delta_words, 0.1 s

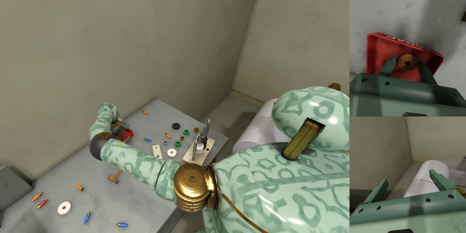R 583 586 700, 11 34 93, 99 -2 -10, 110. L -315 777 625, -1 100 0, -49 -1 -87, 59. Base. Camera 1594, 0 69 72, 100 -1 0

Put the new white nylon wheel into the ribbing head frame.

R right 0 tipaway 0 L up 1 tipaway 0 open 5 B500500500
